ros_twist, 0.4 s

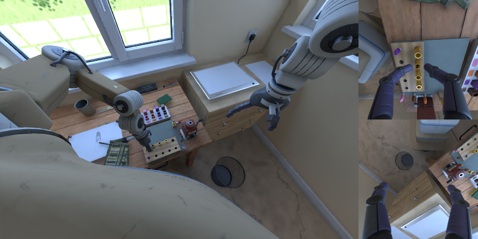R 391 -124 297, 0 0 -100, 0 100 0, 126, tips 0 -74 146, 0 74 147. L 235 254 72, 4 -5 -100, 73 68 0, 24, tips 0 20 146, 0 -20 147. Base. Camera 84 27 668, 50 20 -84, 37 -93 0

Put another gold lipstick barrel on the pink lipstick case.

right_twist: {linear: {x: -0.002, y: 0.001, z: 0.001}, angular: {x: 0.00, y: 0.00, z: 0.00}}
right_gripper: {position: 0.126}
right_thumb: {thumb_x: 0.000, thumb_y: 0.000, thumb_z: 0.000}
right_index: {index_x: 0.000, index_y: 0.000, index_z: 0.000}
left_twist: {linear: {x: 0.009, y: -0.014, z: -0.026}, angular: {x: 0.08, y: 0.06, z: 0.02}}
left_gripper: {position: 0.024}
left_thumb: {thumb_x: 0.000, thumb_y: 0.000, thumb_z: 0.000}
left_index: {index_x: 0.000, index_y: 0.000, index_z: 0.000}
cmd_vel: {linear: {x: 0.000, y: 0.000}, angular: {z: 0.000}}
